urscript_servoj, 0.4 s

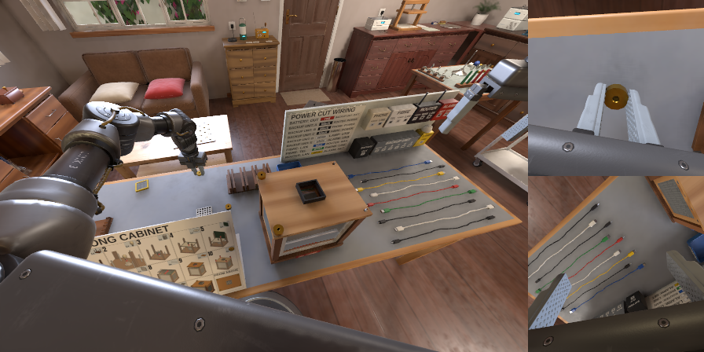R joints 142 33 -132 89 -84 42 132, 521 -360 1232, 0 0 -100, 0 100 0, 110. L joints 85 33 -124 53 -56 17 -55, 612 441 805, 0 0 -100, 15 -99 0, 24. Torso joints 761. Base. Head 12 50. Camera 126 16 1453, 63 13 -77, 21 -98 0
servoj([2.4820, 0.5766, -2.2989, 1.5503, -1.4741, 0.7270, 2.2994]) # right
rq_move(0) # right
servoj([1.4835, 0.5819, -2.1679, 0.9333, -0.9851, 0.3011, -0.9586]) # left
rq_move(199) # left
set_torso([0.761])
set_base([0.000, 0.000, 0.0000])
set_head([0.2071, 0.8742])

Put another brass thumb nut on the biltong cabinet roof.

servoj([2.4827, 0.5775, -2.2987, 1.5514, -1.4741, 0.7265, 2.2997]) # right
servoj([1.5248, 0.6576, -2.0037, 1.1139, -1.1385, 0.1647, -0.4933]) # left
rq_move(225) # left
set_base([0.000, 0.000, -0.0001])
